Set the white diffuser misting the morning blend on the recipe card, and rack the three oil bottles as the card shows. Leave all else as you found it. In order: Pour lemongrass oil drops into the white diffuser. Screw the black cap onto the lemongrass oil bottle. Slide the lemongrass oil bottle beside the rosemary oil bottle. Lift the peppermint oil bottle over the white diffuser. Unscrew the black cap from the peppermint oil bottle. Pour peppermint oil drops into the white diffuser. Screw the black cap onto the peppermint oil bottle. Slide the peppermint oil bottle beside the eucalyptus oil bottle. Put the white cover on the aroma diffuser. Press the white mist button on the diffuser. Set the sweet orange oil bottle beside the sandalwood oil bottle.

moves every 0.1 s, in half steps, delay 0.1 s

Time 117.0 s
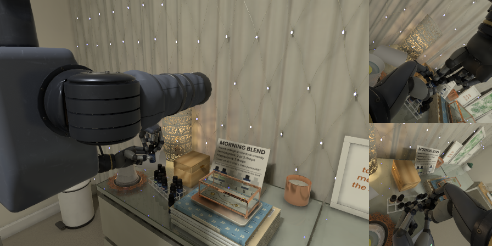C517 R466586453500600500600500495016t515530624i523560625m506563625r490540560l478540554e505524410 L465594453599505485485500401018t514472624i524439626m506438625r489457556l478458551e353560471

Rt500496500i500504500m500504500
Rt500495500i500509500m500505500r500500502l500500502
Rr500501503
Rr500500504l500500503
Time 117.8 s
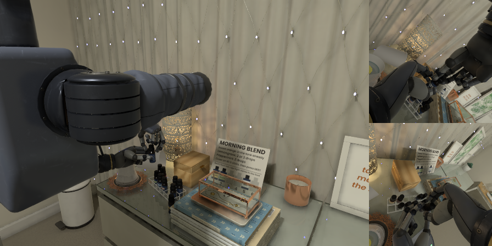C517 R466586453500600500600500495031t515524624i523570626m506569626r490541565l478540558e505524410 L465594453599505485485500401018t515472624i524439626m506438625r489457556l478458551e353560471

Rt500504501i500494500m500494500
Rt500504500m500494500
Rt500506500i500494500m500494500
Rt500505500i500494500m500494500
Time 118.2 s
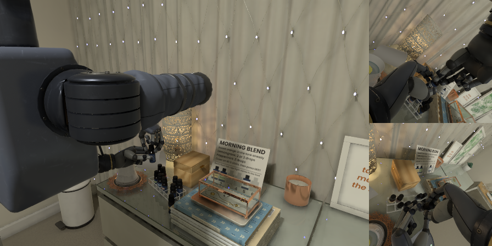C517 R466586452500600500600500495021t515528625i523564626m506563626r490540566l479539559e505524410 L465594453599505485485500401018t515472624i524439626m506438625r489457556l478458551e353560471

Rt500505500i500494500m500494500
Rt500505498i500497499m500497498
Rt501517495i499493497m500493496r500500498l500500498
Rt503527490i498489495m499489494r500500497
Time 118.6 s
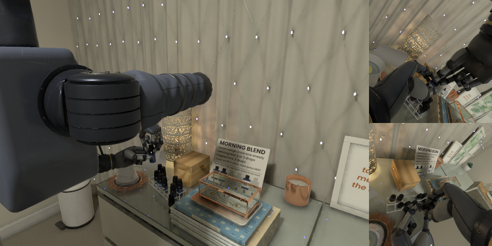C517 R466586452500600500600500495017t515529625i524561626m506561626r490540566l479539559e505524410 L465594453599505485485500401018t515472624i524439626m506438625r489457556l478458551e353560471

Rt503529489i498486495m499487494l501500497
Rm499486494r500500497
Ri497485495r500500497l501501498
Rl500500498
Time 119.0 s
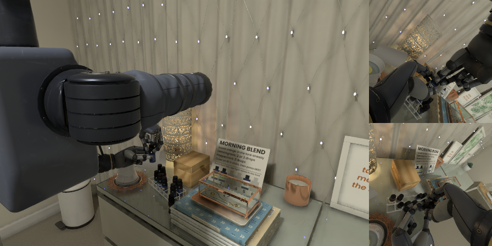C517 R466586452500600500600500495013t515532624i525561625m506560625r490540562l479539556e505524410 L465594453599505485485500401018t515472624i524438626m506438625r489457556l478458551e353560471

Rt503520493i497489496m500490496r500500497l500500498
Rm500491496l500500498
Rr500500497l500501498
Rl500501498
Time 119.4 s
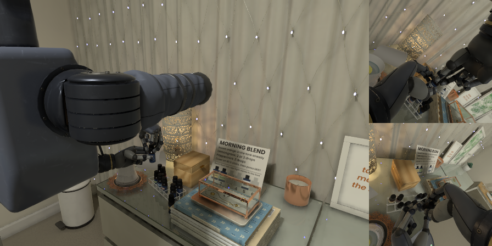C517 R466586452500600500600500495014t515531624i524561626m506560625r491540559l479540554e505524410 L465594453599505485485500401018t515472624i524438626m506438625r489457556l478458551e353560471

Lt505467486i497519492m500514493
Rr499501498l500501498 Lt506460481i496523490m500518491
Lt506459480m499519490
Li496524489
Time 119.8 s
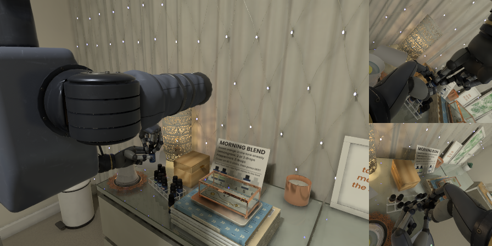C517 R466586452500600500600500495014t515531624i524561625m506560625r490541557l478541551e505524410 L465594453599505485485500401018t515471624i524438626m507438625r489457556l478458551e353560471

Rr500502499
hold
Rt503523492i497487495m499489495 Li503525489m503516492
Rt504526489i497485494m499488494 Lt504468487i504520492m502512494
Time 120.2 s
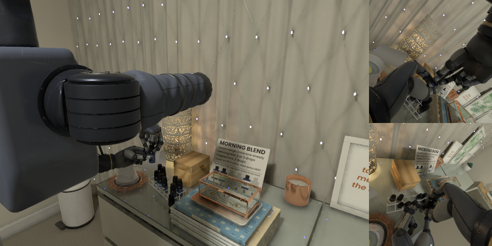C517 R466586452500600500600500495014t515532624i524561626m506560625r490542556l478542551e505524410 L465594453599505484484501401017t515472624i516439625m503440624r489457556l478458551e353560471

Rt504528489i497484494m499487494 Lt501488497i500507498m500504498
Rt504525491i498486495m500489495 Lt499501500i495499500m496500500
Rt503519493i498488496m501491496 Lt499502500i496498500m498499500
Lt500503500i498497500m499497500
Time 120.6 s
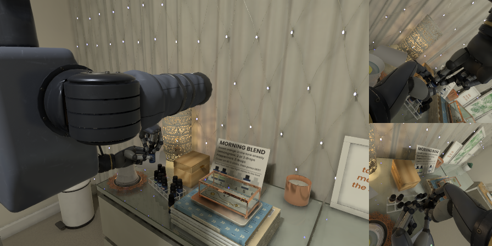C517 R466586452500600500600500495013t515532624i524561626m505559625r490543556l478542551e505524410 L465594453599505485484500401021t515474625i518437626m503438625r489457556l478458551e353560471

Rm500492496 Lt500503500i499496500m499496500
Lt500510500i501488500m500487500r500502504l500501504
Li503488500m502487501r500501503l500501503
Li504491499m503490500r500502507l501502506
